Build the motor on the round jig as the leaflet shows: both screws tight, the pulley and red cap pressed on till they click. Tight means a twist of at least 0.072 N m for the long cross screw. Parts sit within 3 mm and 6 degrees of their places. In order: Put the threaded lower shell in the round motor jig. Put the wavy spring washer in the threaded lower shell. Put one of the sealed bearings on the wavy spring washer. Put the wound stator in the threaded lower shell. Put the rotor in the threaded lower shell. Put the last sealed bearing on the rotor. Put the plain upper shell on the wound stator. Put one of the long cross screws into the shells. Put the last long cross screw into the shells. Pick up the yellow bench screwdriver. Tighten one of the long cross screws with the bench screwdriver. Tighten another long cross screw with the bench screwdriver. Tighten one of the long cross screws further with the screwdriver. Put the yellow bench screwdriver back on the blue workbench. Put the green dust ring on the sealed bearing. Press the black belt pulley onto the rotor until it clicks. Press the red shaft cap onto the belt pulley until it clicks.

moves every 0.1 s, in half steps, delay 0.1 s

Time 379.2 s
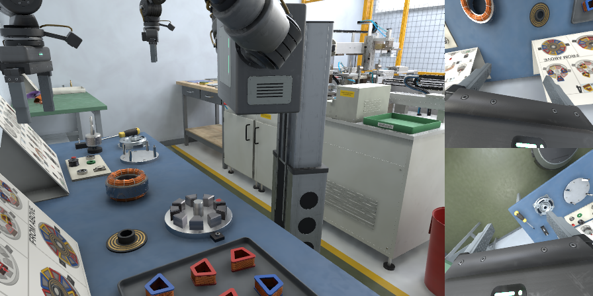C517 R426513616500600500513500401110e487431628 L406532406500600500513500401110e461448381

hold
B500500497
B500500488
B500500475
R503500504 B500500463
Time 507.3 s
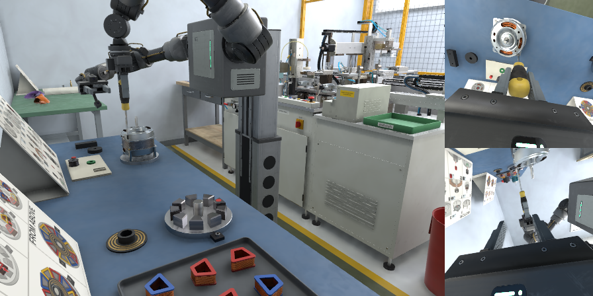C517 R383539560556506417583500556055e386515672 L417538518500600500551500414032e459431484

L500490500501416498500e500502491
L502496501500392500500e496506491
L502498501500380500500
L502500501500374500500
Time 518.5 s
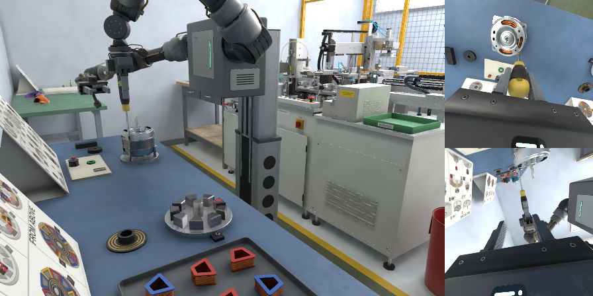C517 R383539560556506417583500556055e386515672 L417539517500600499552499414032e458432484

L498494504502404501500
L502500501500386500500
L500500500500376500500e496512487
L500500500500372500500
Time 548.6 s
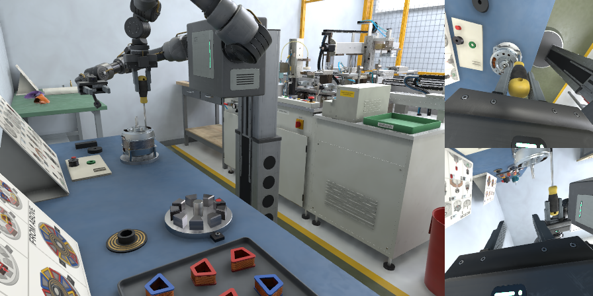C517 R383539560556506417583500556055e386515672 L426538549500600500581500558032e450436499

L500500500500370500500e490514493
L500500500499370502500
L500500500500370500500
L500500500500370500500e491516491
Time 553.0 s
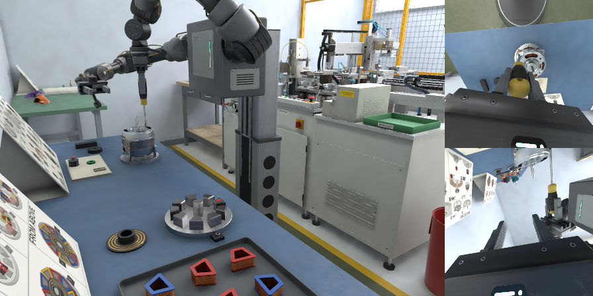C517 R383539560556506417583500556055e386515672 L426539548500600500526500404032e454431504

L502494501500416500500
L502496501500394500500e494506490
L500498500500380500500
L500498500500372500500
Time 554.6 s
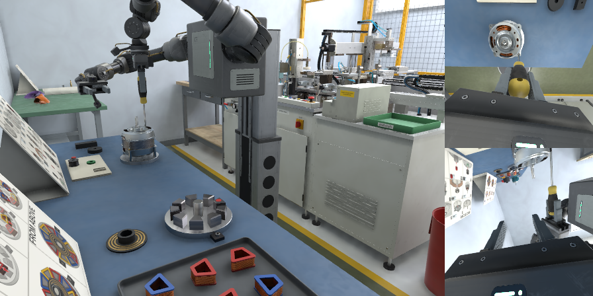C517 R383539560556506417583500556055e386515672 L426538549500600500451500587032e446442495

L500500500500370500500
L499500497500370500500
L501502498500374500500e490516493
L501506498500386500500
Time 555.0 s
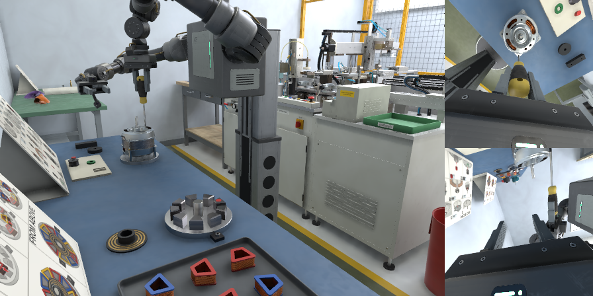C517 R383538560556506417583500556055e386515672 L426538549500600500401500517032e444445493

L500508500500412500500
L502508501500468500500
L500506500500524500500
L500504500500572500500e504490505
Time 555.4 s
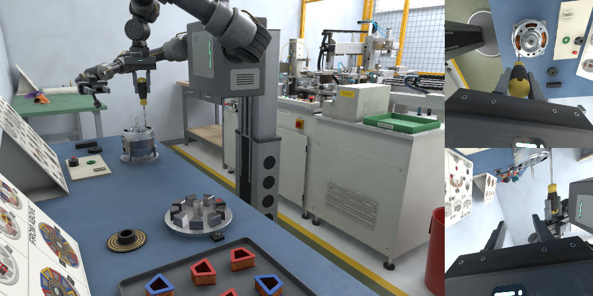C517 R383539560556506417583500556055e386515672 L426539549500600500401500484032e443447493

L500504500500600500500
L502504501500616500500
L500504500500618500500e507486508
L500504500500618500500
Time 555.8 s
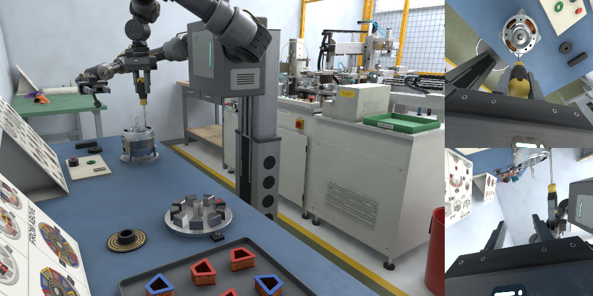C517 R383539560556506417583500556055e386515672 L426539549500600500413500549032e444445494

L499504502500620500500
L501504503500620500500e508486511
L502504501500618500500
L502504501502618501500
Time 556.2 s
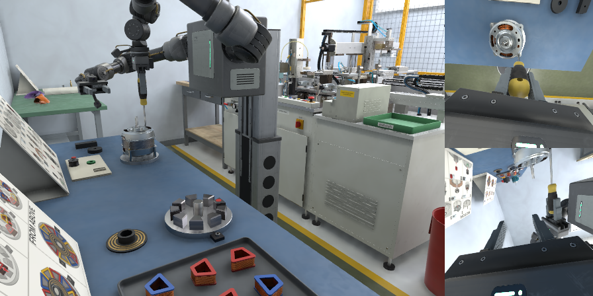C517 R383539560556506417583500556055e386515672 L426539549500600499476501597032e446442496

L502504501503620499500e510486507
L500504500501620498500
L501504503501618498500
L502504501502618501500
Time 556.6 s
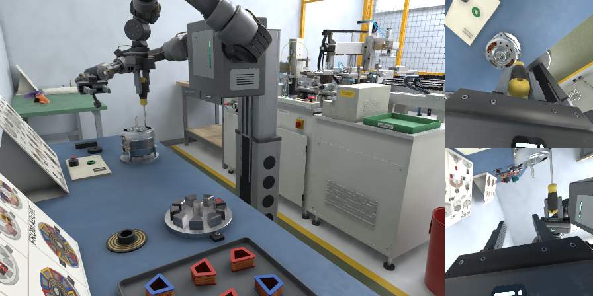C517 R383539560556506417583500556055e386515672 L426539549500600499554501584032e448439498

L502504501503618499500
L502504501503618499500e510488507
L502504501501620498500
L502504501501620498500
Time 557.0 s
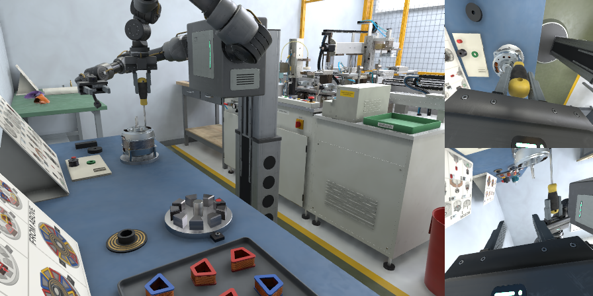C517 R383539559556506417583500556055e386515672 L426539548500600499600500510032e450435500

L502504501501620498500
L502504501501620498500e508488511
L502504501501618498500
L502504501501618498500
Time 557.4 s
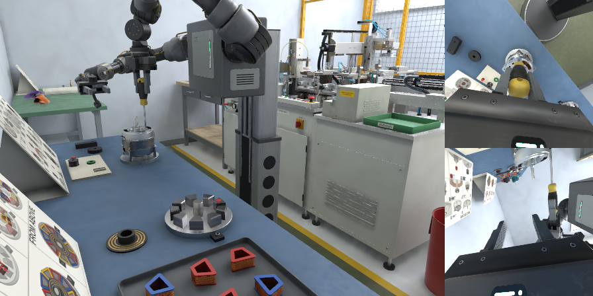C517 R383538560556506417583500556055e386515672 L426539548499600499576500435032e452433503

L502504501501614498500e508490511
L500504500501592498500
L502504501501564498500
L502504501501534498500
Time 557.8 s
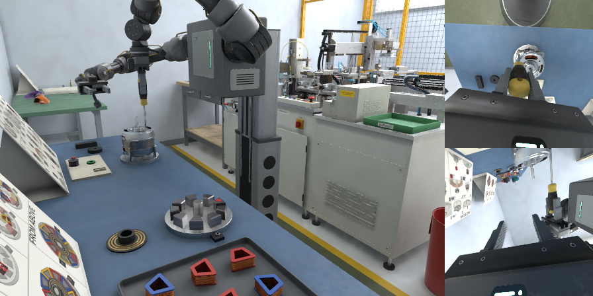C517 R383539560556506417583500556055e386515672 L426539548500600499522500403032e454431505

L502504501501514498500
hold
hold
L502498501501486498500
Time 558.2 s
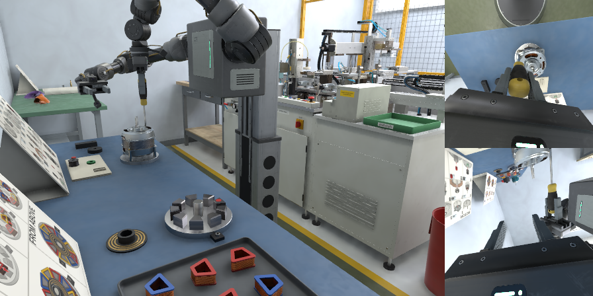C517 R383539560556506417583500556055e386515672 L426539548500600499517500401032e454431505

L502492501501468498500
L502490501501440498500
L502492501502416501500e498502490
L503496499500394500500e496506491
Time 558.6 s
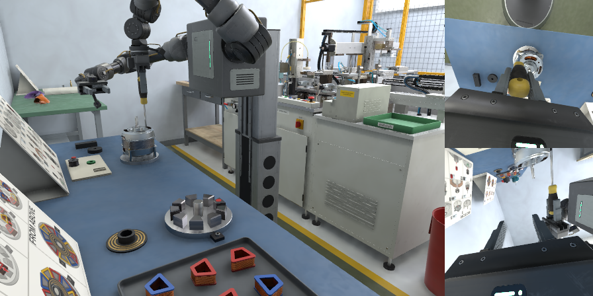C517 R383539560556506417583500556055e386515672 L426538549501600500545500410032e453431504

L502498501500380500500
L500500500500372500500
L500500500499370502500
L500500500499370502500e491512491
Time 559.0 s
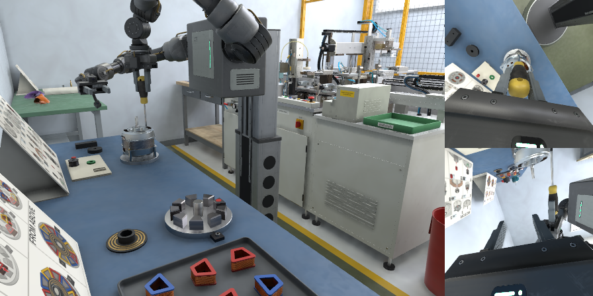C517 R383539560556506417583500556055e386515672 L426538549500600500599500484032e451434500

L502500501500372500500
L499500502500370500500
L500500500500370500500e489514490
L500500500500370500500
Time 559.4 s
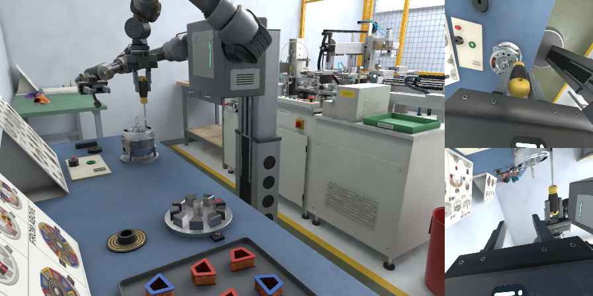C517 R383538560556506417583500556055e386515672 L426538549500600500574500567032e449437498

L500498500500372500500
L500500500500370500500e491516491
L498500499499370502500
L500500500499370502500
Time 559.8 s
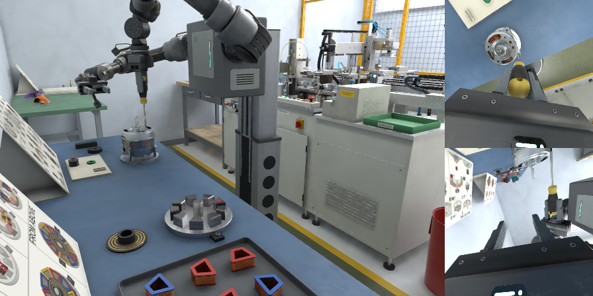C517 R383539560556506417583500556055e386515672 L426538549500600500505500600032e448440496

L500498500500370500500
L501500498500370500500e491514491
L501500498500370500500
L501500498500370500500
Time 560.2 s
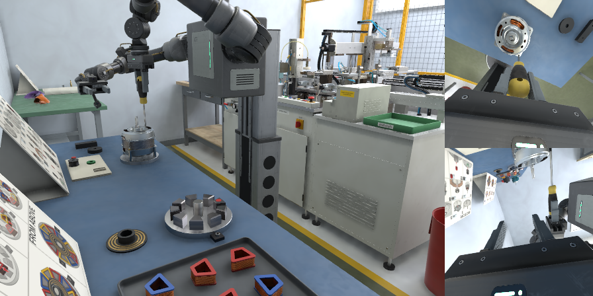C517 R383539560556506417583500556055e386515672 L426538549500600500418500557032e445444494

L500502500500374500500e490516493
L500506500500388500500
L500508500500412500500
L500508500500468500500
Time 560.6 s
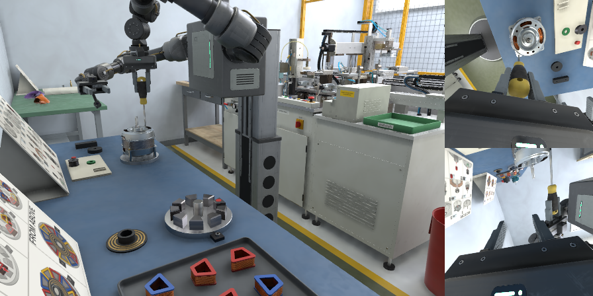C517 R383539560556506417583500556055e386515672 L426539549500600500401500490032e444446493

L500506500500526500500
L502504501500574500500e505490503
L502504501500602500500
L500504500501616498500
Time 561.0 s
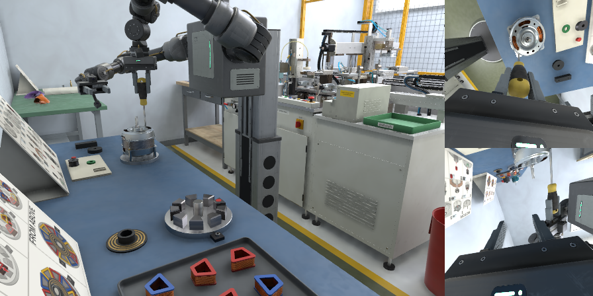C517 R383539560556506417583500556055e386515672 L426539549500600500401500511032e443447494

L500504500501620498500e508486506
L500504500501618498500
L502504501500618500500
L502504501500618500500
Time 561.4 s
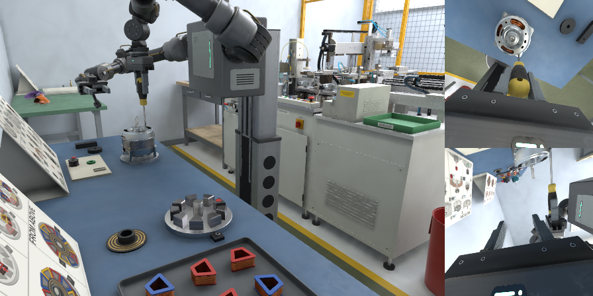C517 R383539560556506417583500556055e386515672 L426539549501600500439501579032e445444495

L502504501500620500500e509484509
L502504501500618500500
L502504501502620501500
L502504501503620499500e510486507
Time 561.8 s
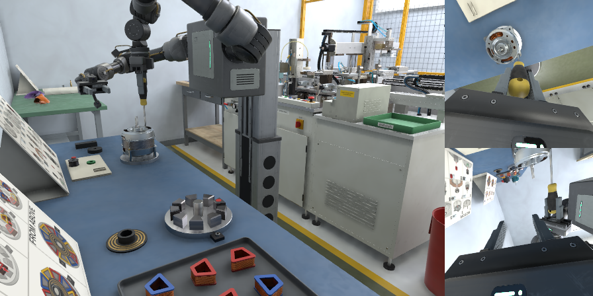C517 R383538560556506417583500556055e386515672 L426539549500600499516501599032e447441497

L500504500501618498500
L502504501501620498500
L502504501500618500500
L502504501503620499500
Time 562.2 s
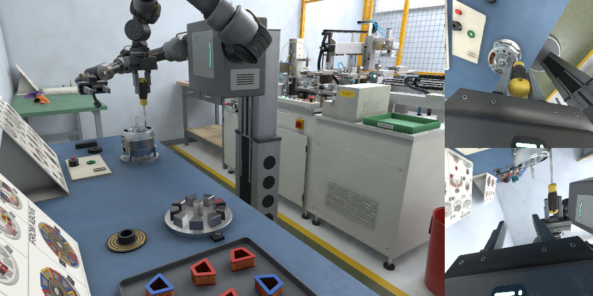C517 R383539560556506417583500556055e386515672 L426539549500600499588501548032e449437499

L502504501503620499500e509488509
L502504501501620498500
L502504501501618498500
L502504501501618498500
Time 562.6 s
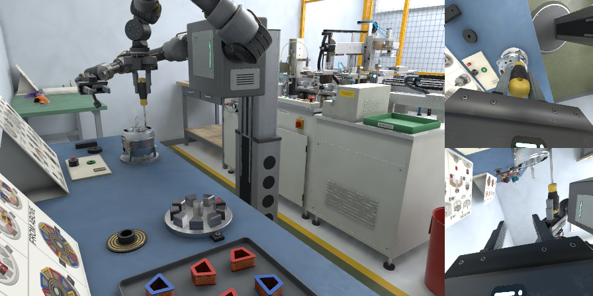C517 R383538559556506417583500556055e386515672 L426539549500600499598500479032e450435501

L502504501501620498500e508488511
L502504501501620498500
L500504500501614498500
L500504500501592498500
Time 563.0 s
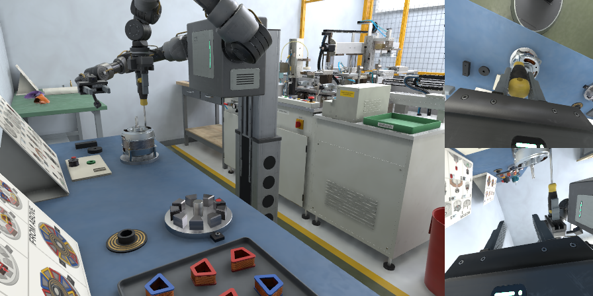C517 R383538560556506417583500556055e386515672 L426539548500600499544500410032e453432504

L502504501501564498500
L502504501501536498500e503496506
hold
hold
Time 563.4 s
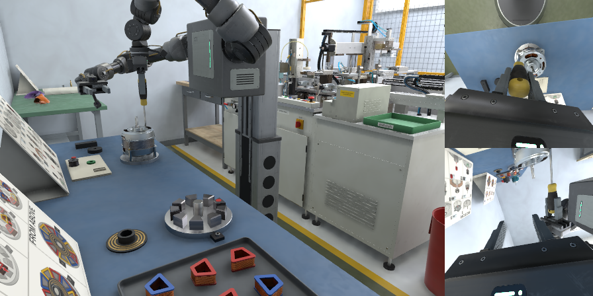C517 R383539560556506417583500556055e386515672 L426539548500600499517499401032e453431505

hold
L502498501501486498500
L502492501503468499500
L502490501503442499500
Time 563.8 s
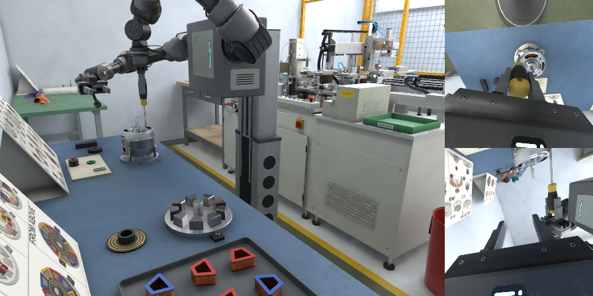C517 R383539560556506417583500556055e386515672 L426539549500600500527500404032e454431504

L502492501502416501500
L503496499500392500500e494508490
L500498500500380500500
L499500502500374500500
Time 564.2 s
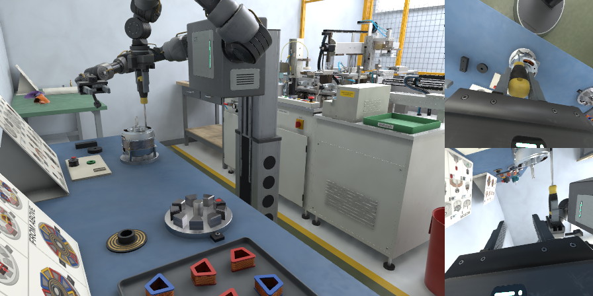C517 R383538560556506417583500556055e386515672 L426538549500600500582500443032e452433501

L499500502500372500500e489514490
L500500500500370500500
L503500499500370500500
L502500501500372500500
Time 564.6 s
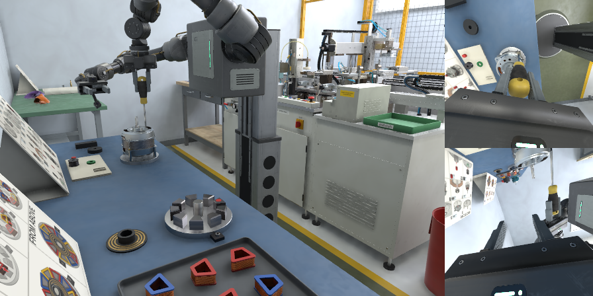C517 R383539560556506417583500556055e386515672 L426538549500600500598500517032e451435500

L500500500500370500500e491514491
L498498499500368500500
L500500500500370500500
L500500500500370500500e490514493
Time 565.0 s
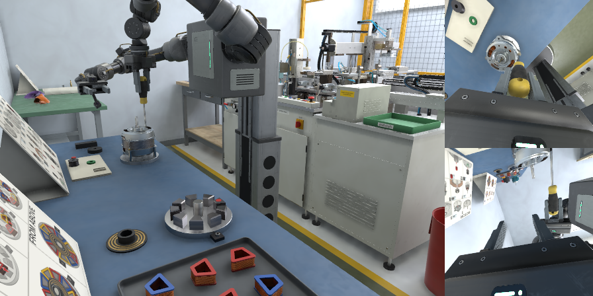C517 R383539560556506417583500556055e386515672 L426538549500600500538500593032e448439497

L500500500500370500500
L500498500500370500500
L501500498500370500500
L499500497500370500500e492514494
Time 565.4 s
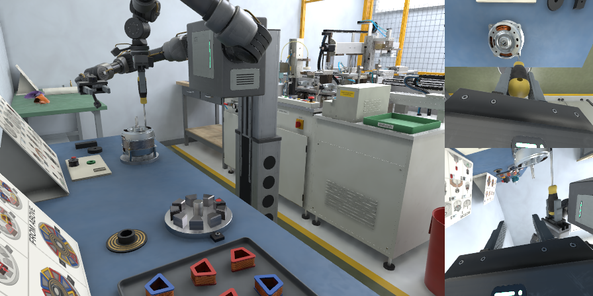C517 R383539560556506417583500556055e386515672 L426538549500600500461500592032e446442495

L501500498500370500500
L500500500500370500500
L500502500500374500500
L500506500500388500500e491516495
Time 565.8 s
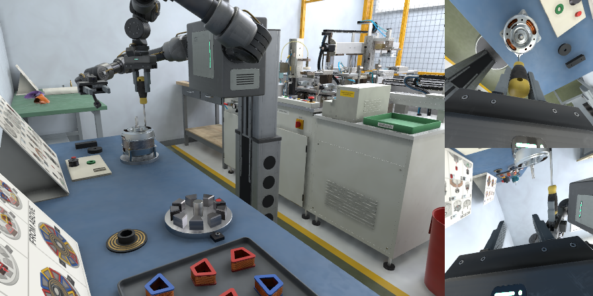C517 R383539560556506417583500556055e386515672 L426538549500600500404500526032e444445493

L500508500500414500500
L501508498500468500500
L500506500500526500500
L500504500500572500500
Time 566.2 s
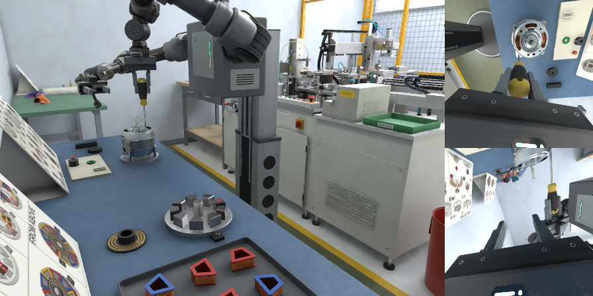C517 R383539560556506417583500556055e386515672 L426539548500600500401500484032e443448493

L502504501500602500500e505488507
L500504500500616500500
L500504500500618500500
L499504502500618500500e509486509
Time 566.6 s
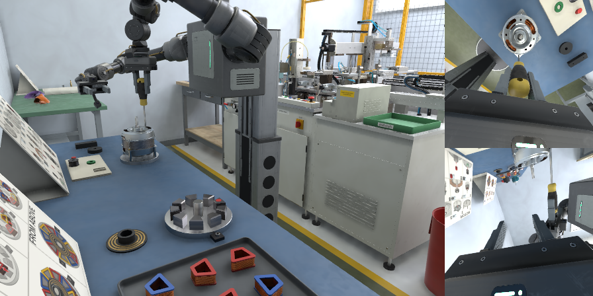C517 R383538560556506417583500556055e386515672 L426539549500600500413500549032e444446494

L501504503500620500500
L501504503500618500500
L502504501500618500500e507486508
L502504501501618498500
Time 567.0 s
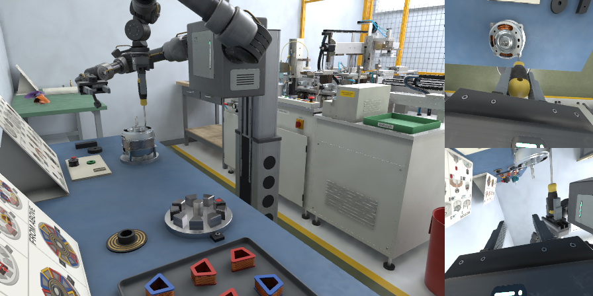C517 R383539560556506417583500556055e386515672 L426540549500600499476501597032e445443496

L502504501501618498500
L502504501502620501500e509486509
L502504501503620499500
L502504501501620498500
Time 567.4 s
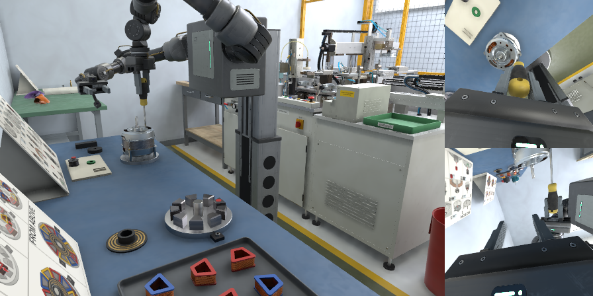C517 R383539560556506417583500556055e386515672 L426540549500600499553501585032e447440498

L502504501501620498500
L502504501501618498500e510486507
L502504501503620499500
L502504501503620499500
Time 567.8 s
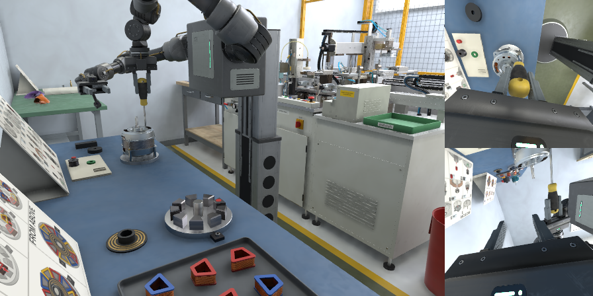C517 R383539560556506417583500556055e386515672 L426540549500600499598500520032e449437499

L502504501501620498500e508488511
L502504501501620498500
L502504501501618498500
L502504501501620498500e510488512
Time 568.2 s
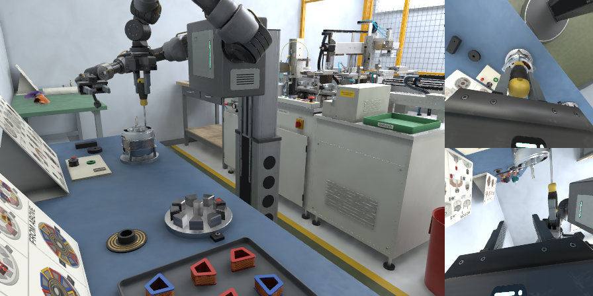C517 R383539560556506417583500556055e386515672 L426540548500600499576500435032e451434502

L502504501501616498500
L502504501501592498500
L502504501501564498500
L502504501501534498500
